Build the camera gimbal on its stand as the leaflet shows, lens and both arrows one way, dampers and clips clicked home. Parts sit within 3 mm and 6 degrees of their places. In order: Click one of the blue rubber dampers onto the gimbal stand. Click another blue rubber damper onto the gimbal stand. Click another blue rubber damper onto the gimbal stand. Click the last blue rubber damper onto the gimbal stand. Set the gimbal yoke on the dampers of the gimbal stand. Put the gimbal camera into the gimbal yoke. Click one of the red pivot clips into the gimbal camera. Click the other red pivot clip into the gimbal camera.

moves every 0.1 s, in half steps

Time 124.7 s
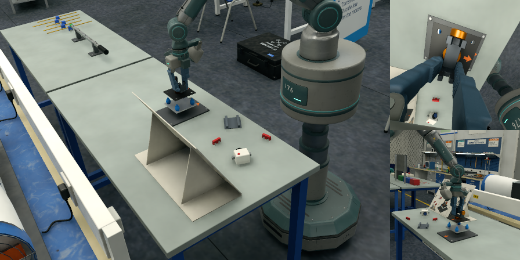C534 R468696618500600500584500554027e536565627

R503510499
R503510499
R504510498500498500500
R504510498
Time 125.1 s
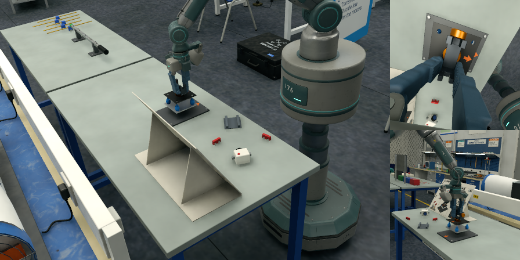C534 R468699618500600500584500554027e535567627

R501510498
R503508499
R503504499
hold
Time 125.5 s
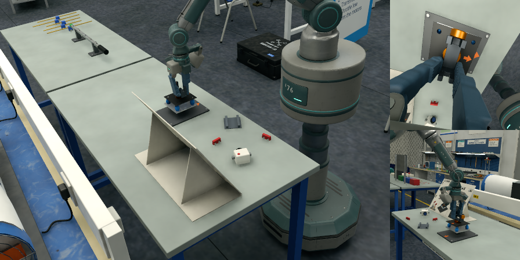C534 R468701618500600499584500554027e534568627

hold
hold
hold
hold
R503494499
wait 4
R502496501
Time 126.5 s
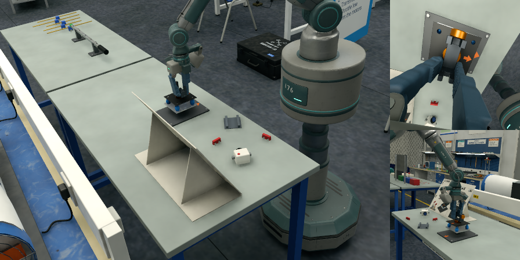C534 R468701617500600500584500554027e534568627

R501498503
hold
R502498501
R502496501502502501500
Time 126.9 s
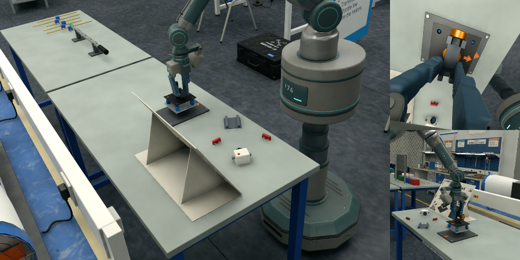C534 R468701618500600499584500554027e534568627

R503498499
R501500498
hold
R503500499
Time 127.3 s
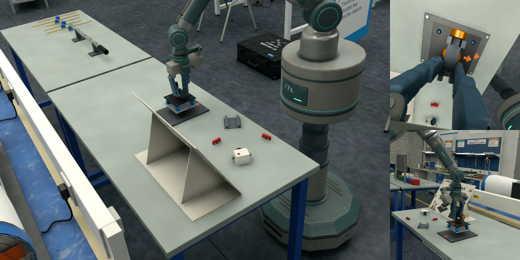C534 R468702618500600500584500554027e533569627

hold
R504500498
R503500499
R503502499
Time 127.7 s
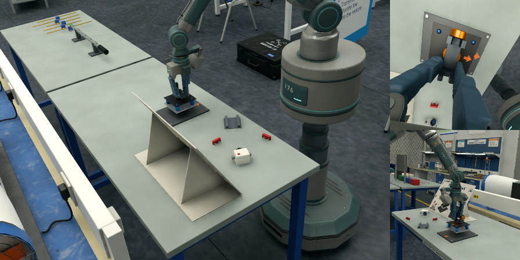C534 R468703618500600500584500554027e533569627

R503500499
R503500499
R503500499
R503502499
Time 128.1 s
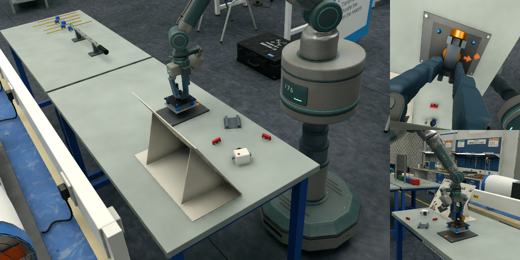C534 R468704618500600500584500554027e533569627

R503502499
hold
R503502499
R503504499
R503496499
hold
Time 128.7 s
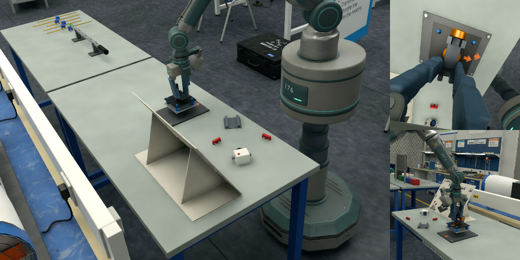C534 R468704618500600500584500554027e532570627

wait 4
R503498499
R503502499
R503506499
R503508499
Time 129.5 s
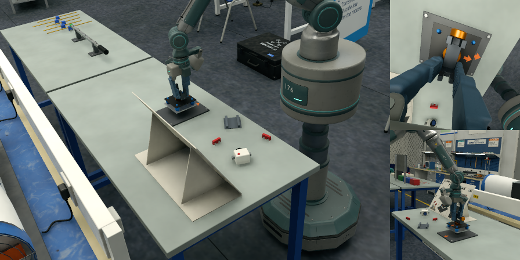C534 R468704618500600500584500554027e532570627

hold
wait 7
R503498499
R503500499500500500514
R503500499500500500509
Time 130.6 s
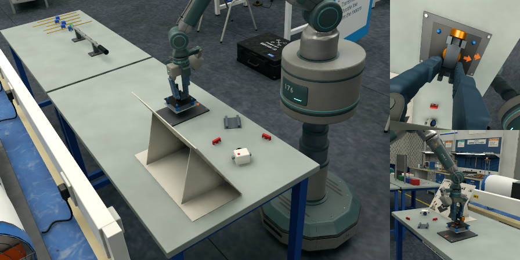C534 R468704618500600500584500554037e532570627

hold
hold
R504496500500500500506
hold
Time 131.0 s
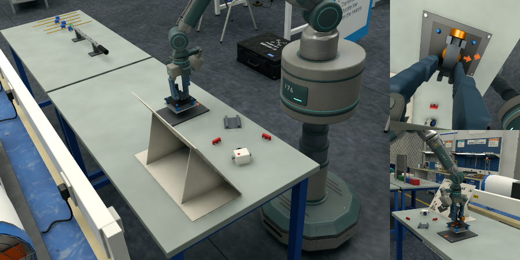C534 R468704618500600500584500554036e532570627

R506494502
R506486502
R506476502
R504464500
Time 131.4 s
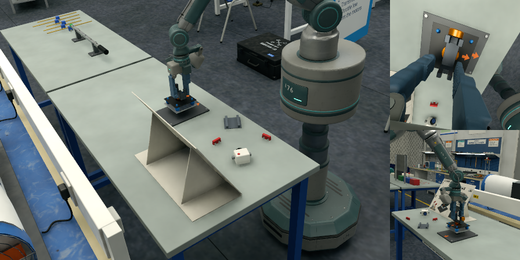C534 R468701618500600500584500554042e534568627

R503454499
R503448499
R503446499
R503464499
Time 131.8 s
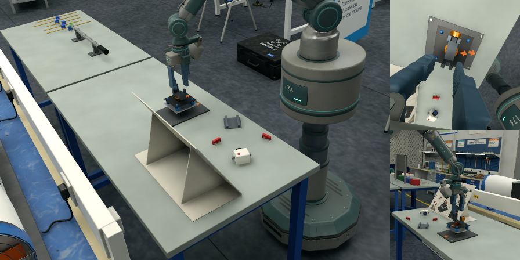C534 R468691618500600500584500554042e539563628

hold
hold
hold
R505492496
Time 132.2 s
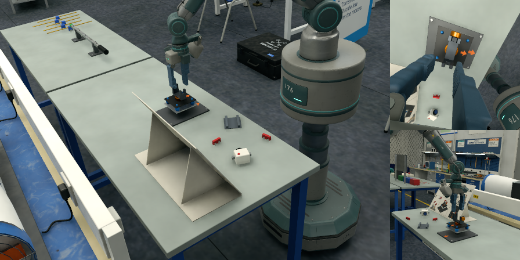C534 R468690618500600500584500554042e539562628

R507486493
R511480486
R517478477499500502503
R524480463499508502500
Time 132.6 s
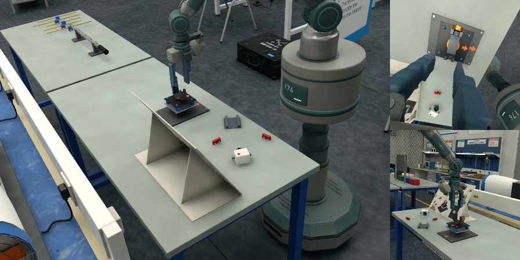C534 R471687614499600499585501553044e542560627

R529488450500516500505
R532494442500526500500
R533498441500534500500
R535500441500536500500
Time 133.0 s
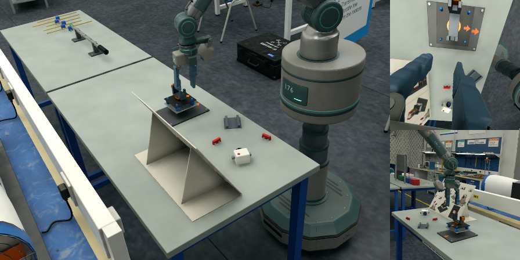C534 R477686602499600500594501534047e546557621

R535500443498536499504
R535502444498538499500
R534502444498538500500
R533504445500538498500
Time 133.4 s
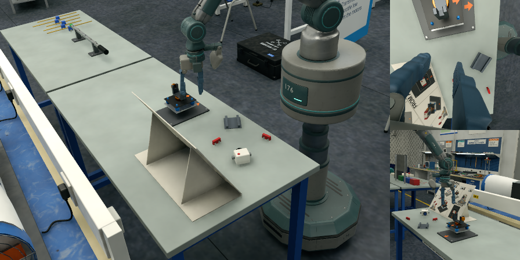C534 R484687590499600500600501506051e549556615

R533504445500538498504
R533504443498536500500
R533502442498536500500
R533502444498538500500
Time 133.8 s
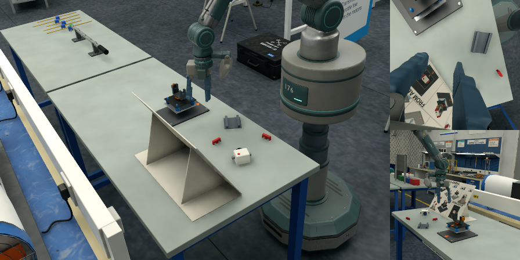C534 R491688577500600500597500478055e551556608

R534502444500538500504
R532502443500536500500
R532502442497536499500
R532502443497538499500
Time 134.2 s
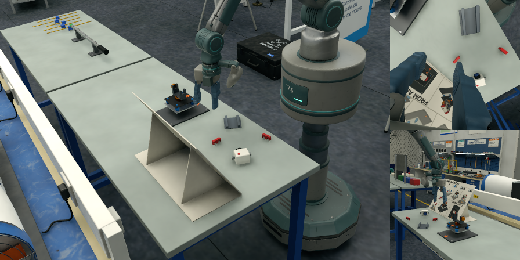C534 R498689565500600500587500451059e554557602

R532502445498538501504
R532502445500538500500
R532504445499536498500
R532504445497536500500
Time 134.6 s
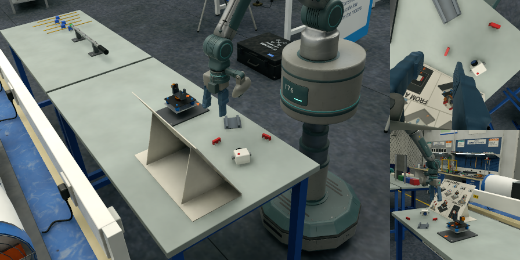C534 R504691552500600500570500428063e557558595

R534504445497538500504
R533504446500538500500
R532506446500536500500
R531510446498536499500
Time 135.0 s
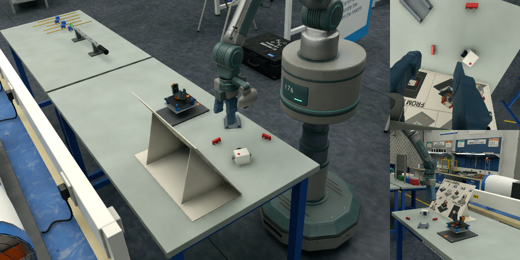C534 R511692540499600500547501412067e560560588

R531514446498538499500
R531522450498538499500
R528530455497534501500
R522540463498524499500
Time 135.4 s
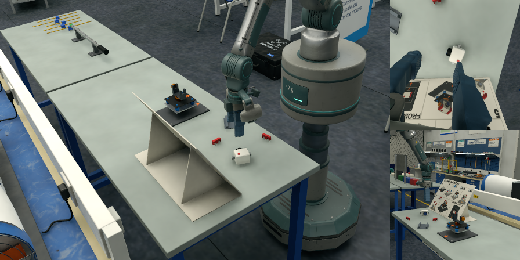C534 R517698529500600500522500402067e561565581

R517546471498512500500
R512544480
R510534490
R507522493
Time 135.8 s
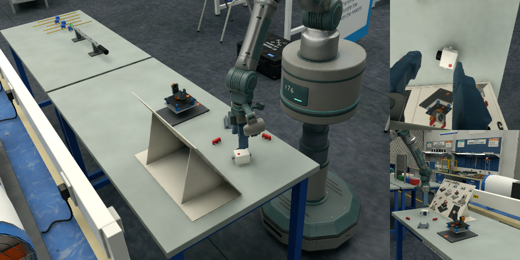C534 R519708525500600500518500402067e560571575

R505512497
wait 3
R502498502
hold
R499498504
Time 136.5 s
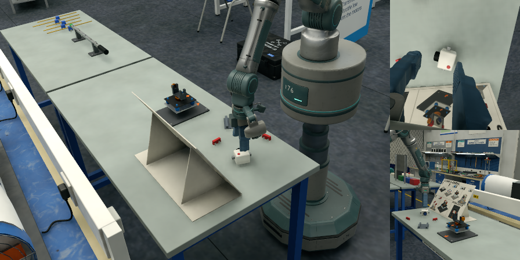C534 R520709524500600499519499402067e560573574

hold
R499498504
hold
hold
R502500502
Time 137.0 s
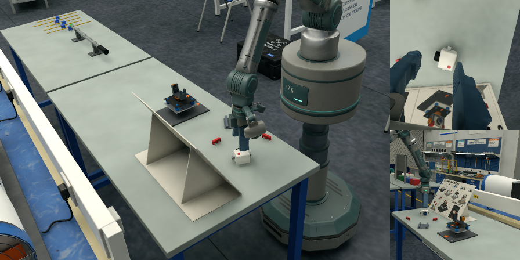C534 R519709524500600499519499402067e560573574

R502504502
R500510500
R500514498
R500520498
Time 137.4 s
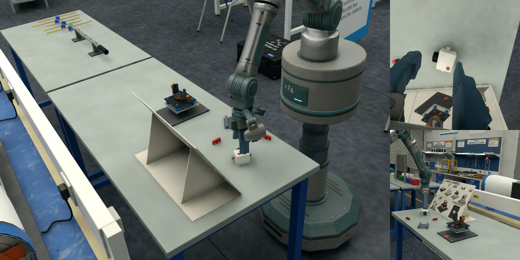C534 R519712524500600499519499402067e559575573

R500526498
R500528500
R500526502
R501524504
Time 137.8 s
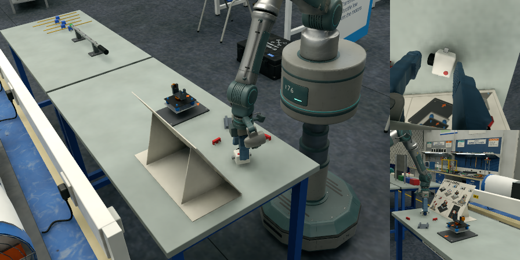C534 R519719523500600500519500402067e557579570

R501518504
R502510502
R500506502
hold
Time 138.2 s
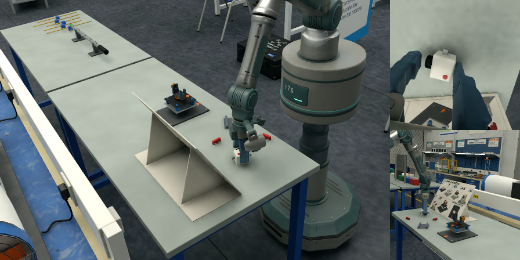C534 R519722523500600500519500402067e556581569

hold
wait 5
R501496504500500500495
R501498506500500500491
R499500506
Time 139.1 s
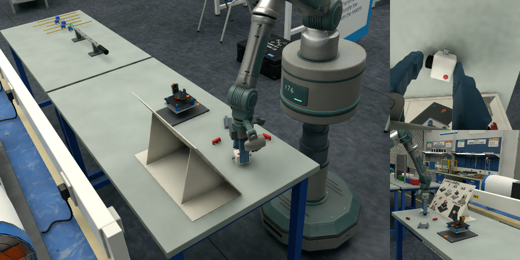C534 R519721524500600500519500402058e556581569

R499500506
hold
hold
R502498502500500500496
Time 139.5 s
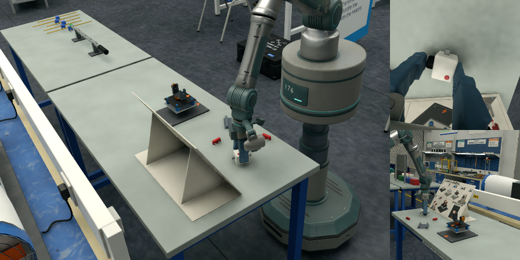C534 R519722524500600500519500402058e556581569

hold
R502498502500500500490
hold
hold
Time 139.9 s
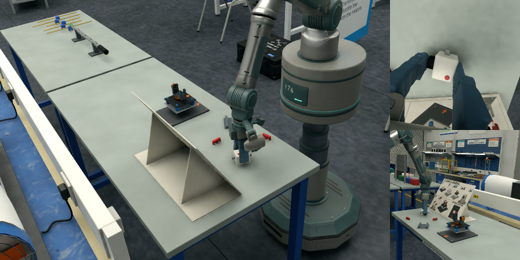C534 R519722524500600500519500402055e556581569

hold
R500490502
R500482502
R500466502
R501452506
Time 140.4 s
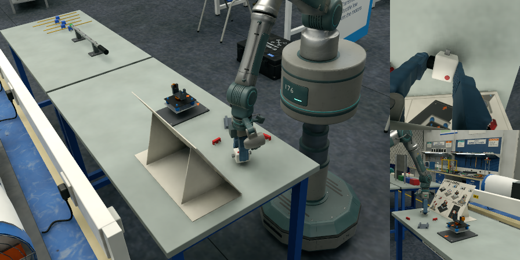C534 R519719524500600500519500402055e557579570

R496434511
R490426521
R482430533
R473440546500502500500
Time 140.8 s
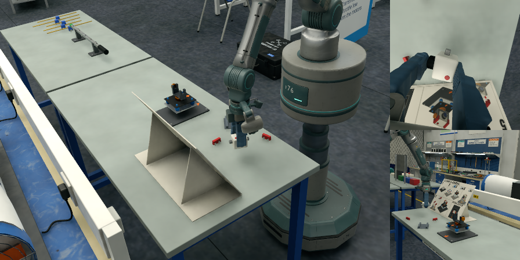C534 R517704528500600499519499402055e559569577

R465446554502508500500
R463450558502516500500
R462456561500524500500
R460458561500528500500
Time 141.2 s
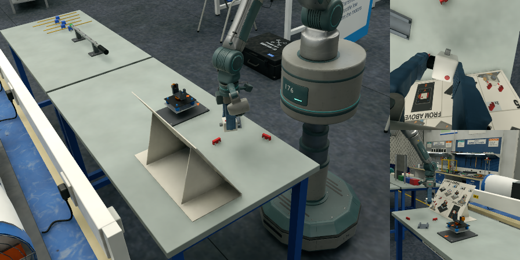C534 R509694540500600499508499400055e558562587

R461460561502528500500
R461462563502528500500
R460466563502528500500
R460468566500528500500
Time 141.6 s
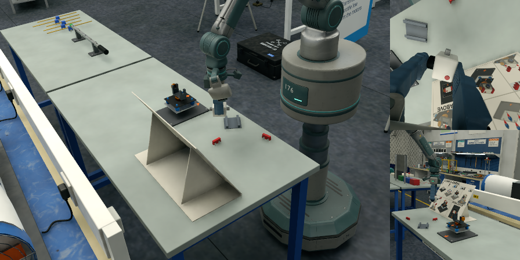C534 R500686553500600500486500401055e557558596

R459474566500528500500
R456480568500528500500
R455486567502528501500
R456490568503528501500
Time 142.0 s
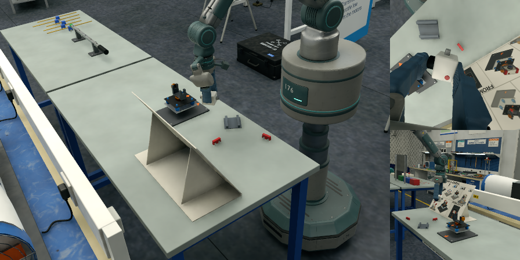C534 R490682568500600499465499406055e554556604

R457492567503528501500
R458494569500528500500
R456494569500528500500
R456494569501528502500
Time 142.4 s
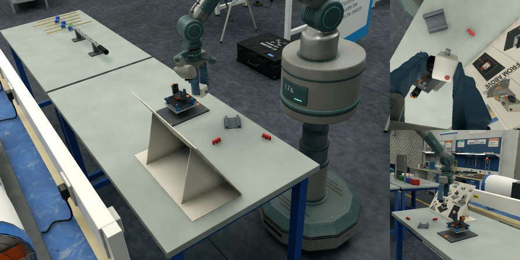C534 R480682583500600499446500416055e549557611

R458494568501528502500
R458494568501528502500
R457494568501528502500
R458494567503528500500
